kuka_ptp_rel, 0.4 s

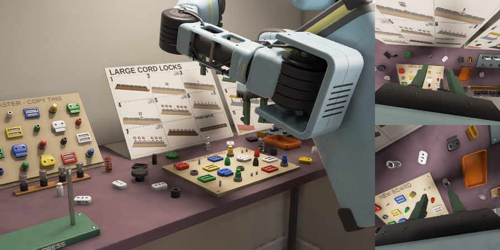R joints 132 15 -95 111 99 -84 107, 399 -1 107, 0 0 -100, -21 -98 0, 49. L joints 137 14 -84 75 103 -104 51, 547 50 250, 0 0 -100, -22 -98 0, 47. Torso joints 353. Base. Camera -415 938 397, 75 -62 -24, -63 -77 0

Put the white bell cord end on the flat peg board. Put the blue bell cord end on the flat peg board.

R: PTP_REL {A1 -0.04, A2 -0.05, A3 -0.03, A4 -0.19, A5 0.00, A6 -0.04, A7 -0.14}
L: PTP_REL {A1 -0.05, A2 0.09, A3 0.00, A4 -0.02, A5 -0.02, A6 0.02, A7 -0.11}
SET_base({forward 3.7, left -24.5, turn_left -2.37})
